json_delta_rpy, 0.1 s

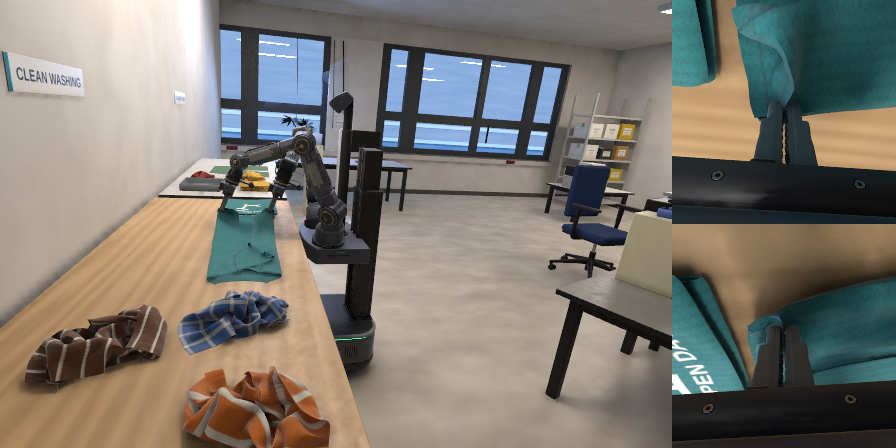R 339 101 878, 34 0 -94, 1 100 1, 2. L 558 94 878, 34 0 -94, 1 100 0, 2. Base. Camera 423 1840 1318, -22 -94 -28, -98 21 7

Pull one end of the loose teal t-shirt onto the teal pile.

{"right": {"position": {"x": 0.2, "y": -2.7, "z": 5.4}, "grip": 0.01}, "left": {"position": {"x": -0.8, "y": -3.6, "z": 4.9}, "grip": 0.00}}
